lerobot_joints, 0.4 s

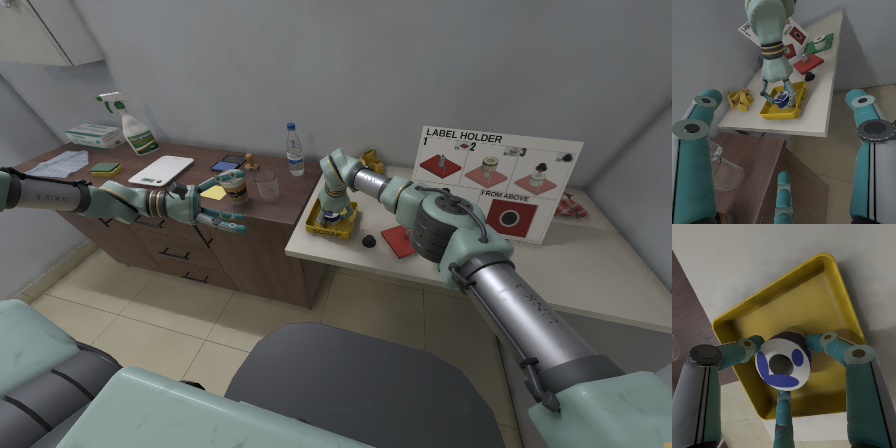R joints 82 -16 -92 41 -128 79 4, 628 171 30, 30 17 -94, -78 -52 -34, 54, tips 0 -33 145, 31 18 146, -31 18 146. L joints -34 112 -10 99 18 59 119, 464 372 161, 50 -81 -30, -85 -53 1, 142, tips 0 82 147, 71 -41 147, -71 -41 147. Torso joints 330. Base. Camera 104 24 546, 67 17 -72, 25 -97 0
{"right_j1.pos": 81.8, "right_j2.pos": -15.8, "right_j3.pos": -91.5, "right_j4.pos": 41.3, "right_j5.pos": -128.4, "right_j6.pos": 78.9, "right_j7.pos": 4.0, "right_grip.pos": 38, "right_thumb_x.pos": 0.0, "right_thumb_y.pos": -33.2, "right_thumb_z.pos": 145.5, "right_index_x.pos": 31.0, "right_index_y.pos": 18.0, "right_index_z.pos": 146.1, "right_middle_x.pos": -31.2, "right_middle_y.pos": 18.2, "right_middle_z.pos": 146.0, "left_j1.pos": -33.6, "left_j2.pos": 112.0, "left_j3.pos": -9.5, "left_j4.pos": 99.5, "left_j5.pos": 17.5, "left_j6.pos": 58.7, "left_j7.pos": 118.9, "left_grip.pos": 100, "left_thumb_x.pos": 0.0, "left_thumb_y.pos": 82.0, "left_thumb_z.pos": 146.6, "left_index_x.pos": 71.1, "left_index_y.pos": -41.1, "left_index_z.pos": 146.5, "left_middle_x.pos": -71.1, "left_middle_y.pos": -41.0, "left_middle_z.pos": 146.5, "t1.pos": 330.5, "forward.pos": 0.0, "left.pos": 0.0, "turn_left.pos": 0.0}

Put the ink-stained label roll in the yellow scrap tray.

{"right_j1.pos": 81.8, "right_j2.pos": -15.8, "right_j3.pos": -91.6, "right_j4.pos": 41.3, "right_j5.pos": -128.4, "right_j6.pos": 78.9, "right_j7.pos": 4.0, "right_grip.pos": 45, "right_thumb_x.pos": 0.0, "right_thumb_y.pos": -38.5, "right_thumb_z.pos": 145.5, "right_index_x.pos": 34.6, "right_index_y.pos": 20.3, "right_index_z.pos": 146.2, "right_middle_x.pos": -35.6, "right_middle_y.pos": 20.6, "right_middle_z.pos": 146.1, "left_j1.pos": -33.6, "left_j2.pos": 112.0, "left_j3.pos": -9.5, "left_j4.pos": 99.4, "left_j5.pos": 17.5, "left_j6.pos": 58.7, "left_j7.pos": 118.9, "left_grip.pos": 100, "left_thumb_x.pos": 0.0, "left_thumb_y.pos": 82.0, "left_thumb_z.pos": 146.6, "left_index_x.pos": 71.1, "left_index_y.pos": -41.1, "left_index_z.pos": 146.5, "left_middle_x.pos": -71.1, "left_middle_y.pos": -41.0, "left_middle_z.pos": 146.5, "t1.pos": 330.5, "forward.pos": 0.0, "left.pos": -0.1, "turn_left.pos": 0.0}
